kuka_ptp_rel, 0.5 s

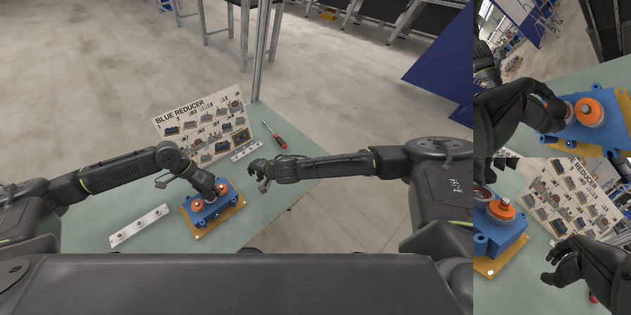R joints 73 45 -112 122 24 -50 68, 415 -75 981, 0 0 -100, 81 59 0, 22, tips 13 22 105, 20 57 105, 5 57 105, -8 34 56, -18 33 50. L joints 46 53 -71 120 89 -64 -56, 336 108 1008, 1 0 -100, 36 93 0, 38, tips 13 -14 105, 19 -65 105, 5 -65 105, -9 -36 47, -18 -35 43. Torso joints 891. Base. Head 0 56. Camera 125 0 1549, 56 0 -83, 0 -100 0

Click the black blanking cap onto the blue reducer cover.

R: GRIP(21.3)
L: PTP_REL {A1 -0.30, A2 -1.00, A3 -0.55, A4 -1.16, A5 -0.29, A6 -0.47, A7 -1.64}
L: GRIP(23.5)
L: SET_thumb({thumb_x -1.5, thumb_y 0.1, thumb_z 0.0})
